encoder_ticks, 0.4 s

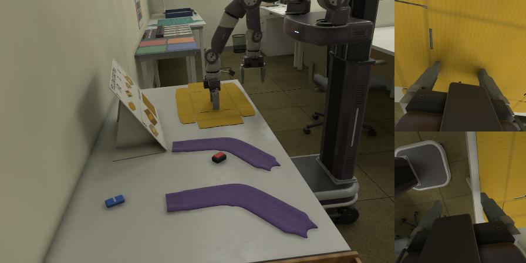R joints -26 37 48 99 8 -6 -72, 316 -67 50, 3 0 -100, 100 0 3, 94. L joints -11 74 13 63 0 30 11, 532 97 15, 0 0 -100, 0 -100 0, 94. Torso joints 776. Base. Camera 673 1447 556, -3 -89 -45, -99 8 -8
1750,2471,2590,3172,2139,1985,1229,94,1921,2891,2197,2764,2046,2386,2176,94,776,0,0,2048

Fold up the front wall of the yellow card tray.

1750,2471,2590,3172,2139,1985,1229,94,1903,2856,2232,2818,2049,2336,2187,94,776,0,0,2048
